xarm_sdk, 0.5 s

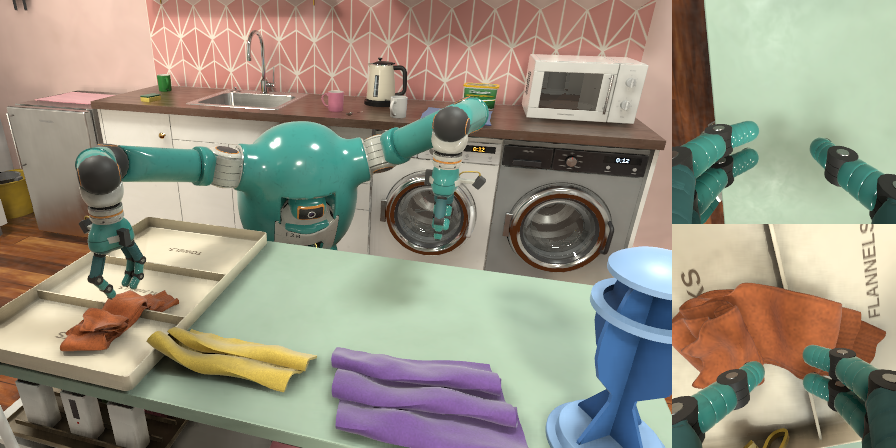R 558 -462 886, 0 -1 -100, -76 65 -1, 28, tips 0 -23 146, 12 22 147, -12 22 146. L 577 218 954, -3 1 -100, 86 -50 -3, 38, tips 0 28 145, 12 -27 147, -12 -27 147. Base. Camera 1489 -248 1408, -89 22 -41, 24 97 1
right.set_servo_cartesian([558.3, -462.3, 885.7, -179.5, -0.1, -130.2])
right.set_gripper_position(190)
right.move_thumb(0.0, -23.3, 145.6)
right.move_index(11.5, 22.1, 146.9)
right.move_middle(-11.5, 21.8, 146.5)
left.set_servo_cartesian([576.7, 217.7, 953.8, -178.3, 0.5, 59.9])
left.set_gripper_position(256)
left.move_thumb(0.0, 28.3, 145.4)
left.move_index(11.5, -26.7, 146.6)
left.move_middle(-11.5, -26.9, 146.7)
base.move(0.0, 0.0, 0.0)

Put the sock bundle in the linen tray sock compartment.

right.set_servo_cartesian([525.9, -422.7, 879.6, -179.9, -0.1, -139.3])
right.set_gripper_position(203)
right.move_thumb(0.0, -24.4, 145.6)
right.move_index(11.5, 22.8, 146.9)
right.move_middle(-11.5, 23.3, 146.5)
left.set_gripper_position(255)
left.move_thumb(0.0, 27.7, 145.4)
base.move(0.0, 0.1, 0.0)
